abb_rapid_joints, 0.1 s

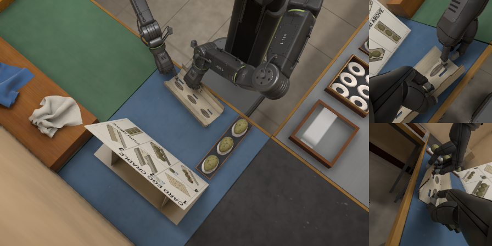R joints 55 48 -101 103 59 -23 -6, 395 -101 7, 1 3 -100, 35 94 3, 0, tips 28 66 79, 24 93 102, 5 34 54, -8 32 49, -18 31 46. L joints 76 20 -120 109 43 -64 98, 368 19 41, -32 7 -95, -93 18 33, 0, tips 12 -33 103, 17 -43 104, 1 -44 104, -11 -42 101, -24 -43 92. Torso joints 812. Base. Camera 890 391 1419, -24 -20 -95, -64 77 1
T_ROB_R: MoveAbsJ [54.6,47.8,-101.2,102.9,59.1,-22.9,-6.0], vmax, fine, tool0;
T_ROB_R: g_MoveTo 0.0;
T_ROB_R: Set_thumb [27.6,65.7,79.4];
T_ROB_R: Set_index [23.6,92.7,101.8];
T_ROB_R: Set_middle [4.7,33.6,53.8];
T_ROB_R: Set_ring [-8.2,31.9,49.0];
T_ROB_R: Set_little [-18.3,31.4,45.6];
T_ROB_L: MoveAbsJ [75.6,20.0,-120.3,109.3,42.7,-64.4,97.7], vmax, fine, tool0;
T_ROB_L: g_MoveTo 0.0;
T_ROB_L: Set_thumb [11.9,-32.7,103.0];
T_ROB_L: Set_index [17.4,-43.2,104.0];
T_ROB_L: Set_middle [1.0,-44.1,103.7];
T_ROB_L: Set_ring [-10.9,-42.1,101.3];
T_ROB_L: Set_little [-23.5,-43.2,92.0];
Set_torso [811.5];
Set_base [0.0,0.0,0.0];

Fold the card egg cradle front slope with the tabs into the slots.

T_ROB_R: MoveAbsJ [54.6,47.3,-101.3,102.3,58.6,-24.2,-5.5], vmax, fine, tool0;
T_ROB_R: Set_thumb [27.6,65.5,79.2];
T_ROB_R: Set_index [21.5,80.4,105.3];
T_ROB_R: Set_middle [4.9,32.9,54.2];
T_ROB_R: Set_ring [-8.2,32.0,49.0];
T_ROB_R: Set_little [-18.3,31.6,45.2];
T_ROB_L: MoveAbsJ [75.6,19.2,-119.7,105.2,51.3,-61.8,91.6], vmax, fine, tool0;
T_ROB_L: Set_thumb [13.6,-63.0,85.8];
T_ROB_L: Set_index [15.9,-24.6,93.6];
T_ROB_L: Set_middle [4.7,-32.6,97.3];
T_ROB_L: Set_ring [-9.7,-36.7,98.7];
T_ROB_L: Set_little [-23.3,-43.8,91.9];
Set_torso [810.6];
Set_base [0.1,-0.1,0.0];
